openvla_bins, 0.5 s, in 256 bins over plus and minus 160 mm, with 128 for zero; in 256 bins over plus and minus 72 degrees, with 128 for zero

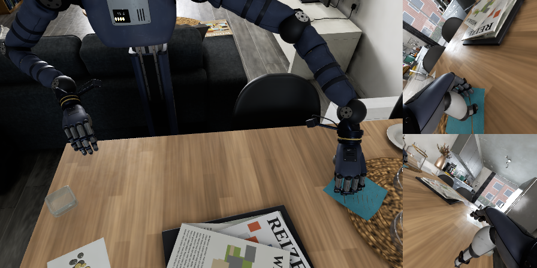R -344 32 846, 32 90 31, 34 19 -92, 96, tips 15 -12 123, 21 106 124, 4 106 125, -13 107 122, -28 104 102. L 413 150 799, 18 71 68, 23 -70 68, 25, tips 15 -27 124, 21 -67 125, 4 -66 125, -12 -67 122, -28 -70 109. Camera 722, -3 -69 -72

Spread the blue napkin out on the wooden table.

128 128 128 128 128 128 255 128 128 128 128 128 128 128 128 128 128 128 128 128 128 128 128 136 134 128 126 127 66 128 128 128 128 128 128 128 128 128 128 128 128 128 128 128
